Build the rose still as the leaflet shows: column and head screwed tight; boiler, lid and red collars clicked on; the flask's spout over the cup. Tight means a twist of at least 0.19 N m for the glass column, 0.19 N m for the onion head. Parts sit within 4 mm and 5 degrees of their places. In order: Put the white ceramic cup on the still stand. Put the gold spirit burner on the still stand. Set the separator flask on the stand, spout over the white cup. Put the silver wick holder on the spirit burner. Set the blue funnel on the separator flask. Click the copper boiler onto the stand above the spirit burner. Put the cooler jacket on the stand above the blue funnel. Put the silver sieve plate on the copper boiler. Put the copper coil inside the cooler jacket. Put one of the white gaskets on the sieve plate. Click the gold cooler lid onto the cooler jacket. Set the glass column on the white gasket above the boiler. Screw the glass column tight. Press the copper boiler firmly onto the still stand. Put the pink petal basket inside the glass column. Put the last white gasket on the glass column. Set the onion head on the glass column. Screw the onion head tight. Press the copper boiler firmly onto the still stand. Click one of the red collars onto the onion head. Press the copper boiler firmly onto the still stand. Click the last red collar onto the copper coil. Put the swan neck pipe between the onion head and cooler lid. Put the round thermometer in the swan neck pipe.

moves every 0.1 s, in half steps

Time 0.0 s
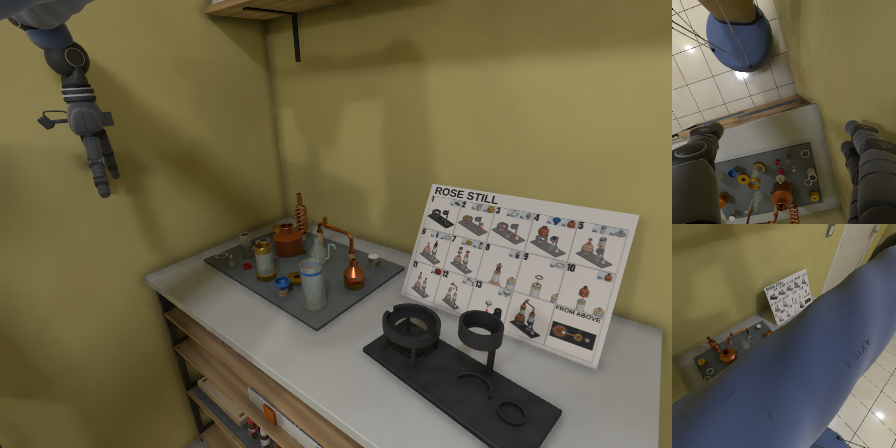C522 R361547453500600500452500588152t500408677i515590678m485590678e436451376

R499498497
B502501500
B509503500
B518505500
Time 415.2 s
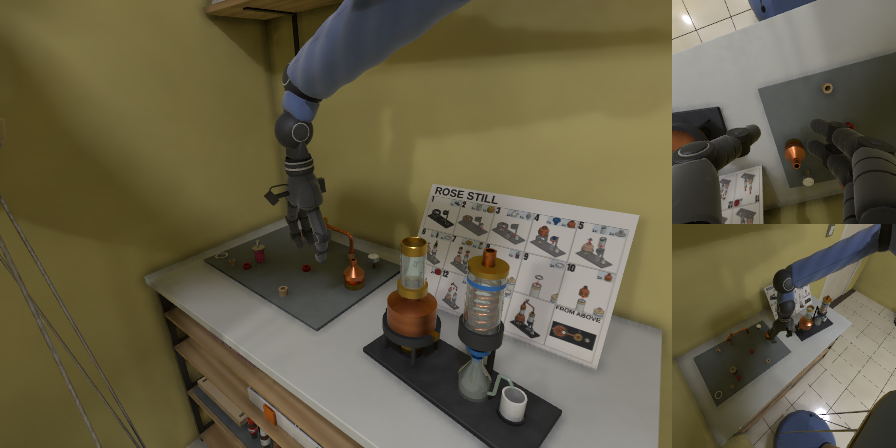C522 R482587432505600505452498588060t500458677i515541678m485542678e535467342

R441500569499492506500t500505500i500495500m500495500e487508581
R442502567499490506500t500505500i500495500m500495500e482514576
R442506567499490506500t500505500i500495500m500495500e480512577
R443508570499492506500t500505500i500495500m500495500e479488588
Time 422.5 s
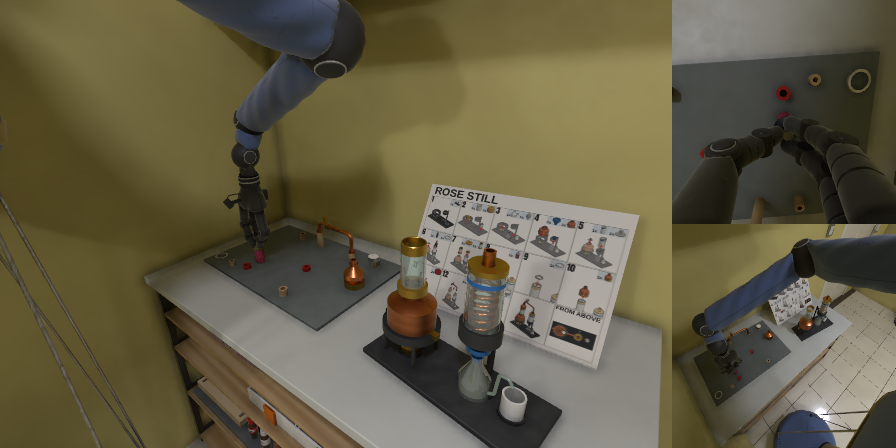C522 R435610493499600503438497578000t500488677i515508679m485506678e499482414

R498494499
R496490498
R496488498
R498484499
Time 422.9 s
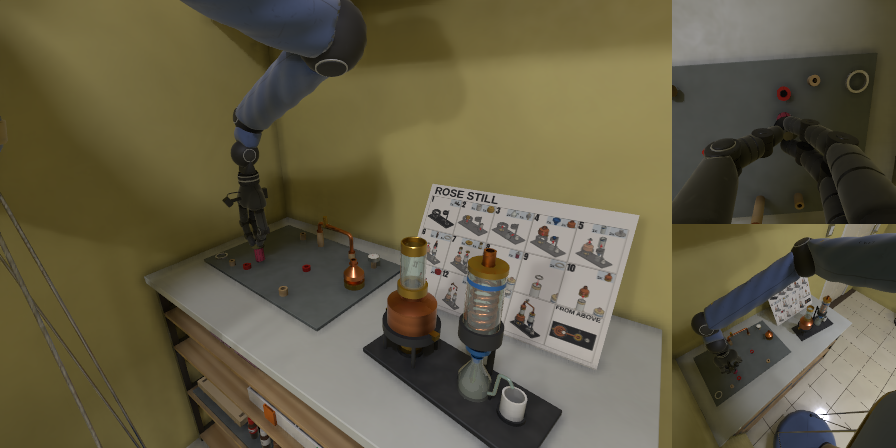C522 R435608493499600503438497578000t500488677i515508679m485506678e499481414

R498482499
R497482501
R497484501
R498488499
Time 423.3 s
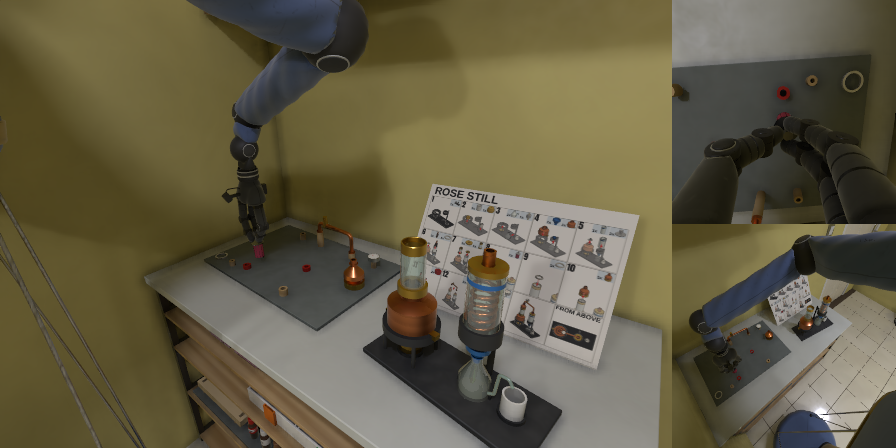C522 R435605493499600503438497578000t500488677i515508679m485506678e500479414

hold
hold
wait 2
R498492499
R499484497
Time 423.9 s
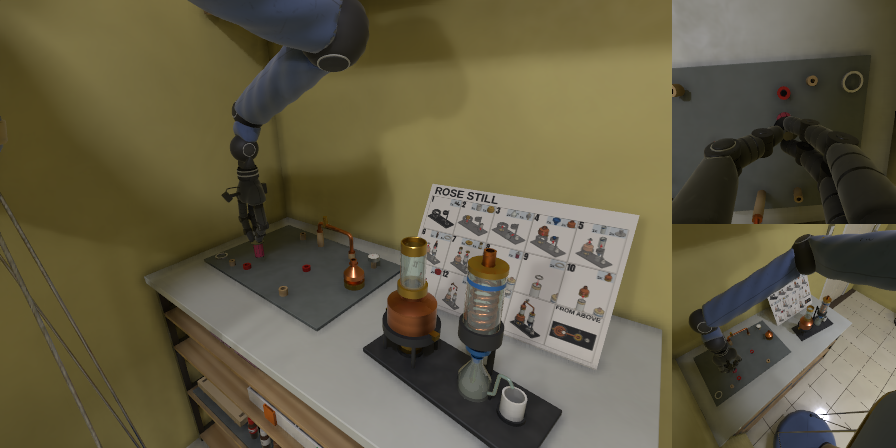C522 R435605493499600503438497578000t500488677i515508679m485506678e500479414

R502476496
R504470493
R508462488
R514456485e522470486
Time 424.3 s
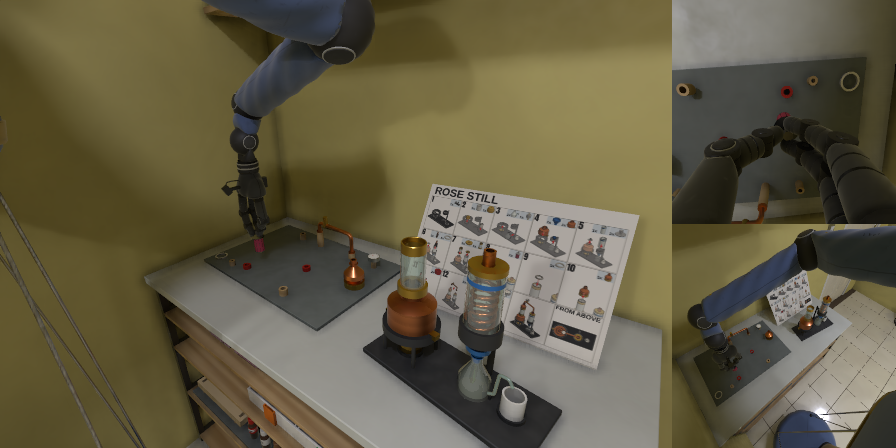C522 R437599491499600503438497578000t500488677i515508679m485506678e503476412

R522452478
R528452469e536450477
R536456460e539436475
R545454455e543442463
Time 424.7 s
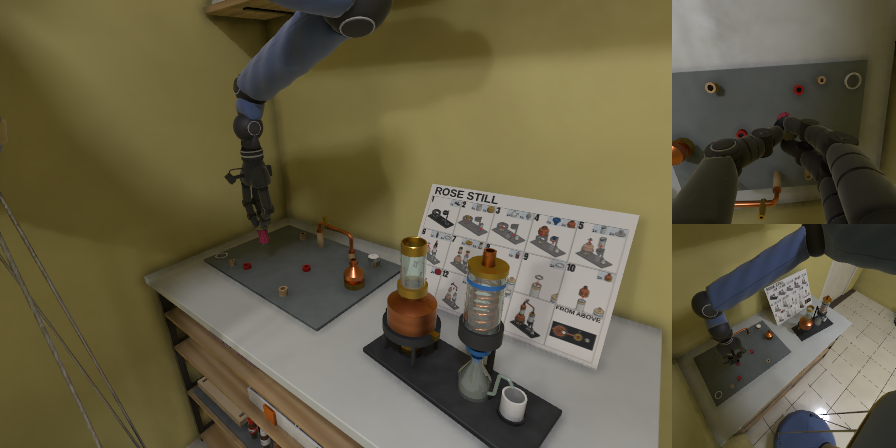C522 R444589485499600503438497578000t500488677i515508679m485506678e510465407

R545456453e545460451
R545458449e544470443
R547456450e542470443
R547456450e541468440
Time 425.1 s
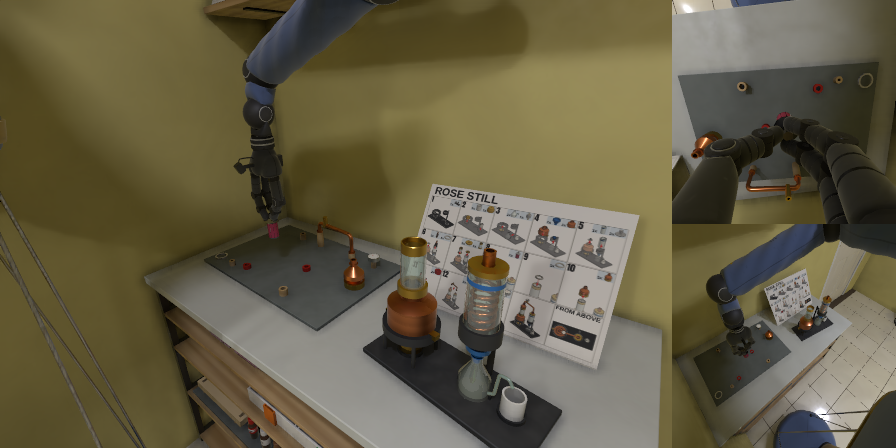C522 R454580475499600503438497578000t500488677i515508679m485506678e520457396

R545458451
R545456451
R548460452
R551462451
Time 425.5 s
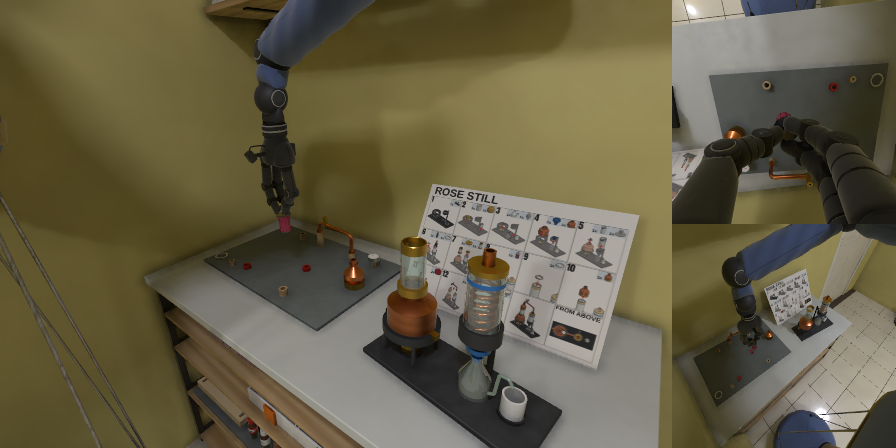C522 R465572464499600503438497578000t500488677i515508679m485506678e528451382

R549464451e530474430
R549466451500500500500e528470429
R550466449
R548470448
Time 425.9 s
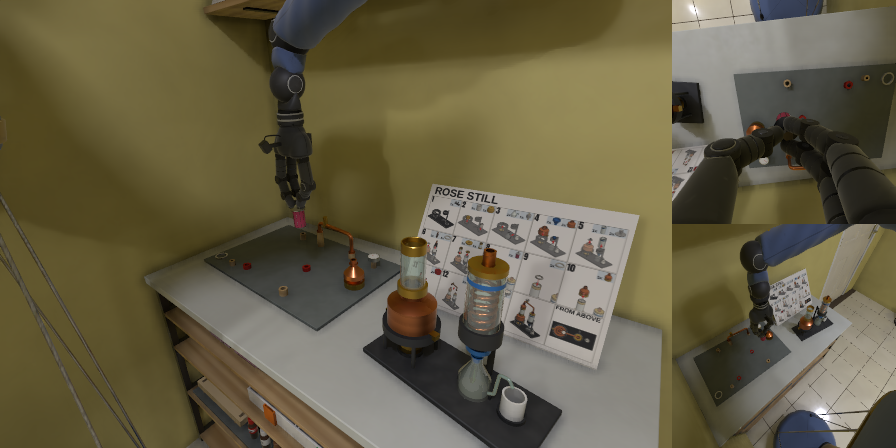C522 R476565453499600504438496578000t500488677i515508679m485506678e534444367

R548470448499500502500
R549470446
R552468445500500500500e518478415
R549468446500500500500e515476416
